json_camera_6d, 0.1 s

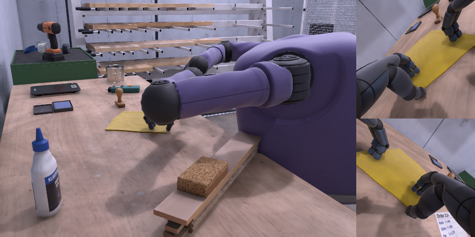R -37 -26 1224, -7 97 24, -100 -8 2, 39, tips 17 13 106, 26 67 107, 7 67 107. L -58 22 1075, -5 91 42, 97 15 -21, 38, tips 17 -13 105, 26 -67 107, 7 -67 107. Camera 389, 0 -95 -32
{"right": {"position": [-0.037, -0.026, 1.224], "rotation": [-0.040, 0.237, -0.971, -0.997, -0.081, 0.021], "gripper": 0.039, "thumb": [0.017, 0.013, 0.106], "index": [0.026, 0.067, 0.107], "middle": [0.007, 0.067, 0.107]}, "left": {"position": [-0.058, 0.022, 1.075], "rotation": [0.250, -0.397, 0.883, 0.967, 0.149, -0.206], "gripper": 0.038, "thumb": [0.017, -0.013, 0.105], "index": [0.026, -0.067, 0.107], "middle": [0.007, -0.067, 0.107]}}

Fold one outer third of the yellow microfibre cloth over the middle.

{"right": {"position": [-0.037, -0.025, 1.225], "rotation": [-0.040, 0.238, -0.971, -0.997, -0.081, 0.021], "gripper": 0.039, "thumb": [0.017, 0.013, 0.105], "index": [0.026, 0.068, 0.107], "middle": [0.007, 0.067, 0.107]}, "left": {"position": [-0.058, 0.026, 1.076], "rotation": [0.249, -0.397, 0.883, 0.967, 0.149, -0.206], "gripper": 0.038, "thumb": [0.017, -0.013, 0.105], "index": [0.026, -0.067, 0.107], "middle": [0.007, -0.067, 0.106]}}
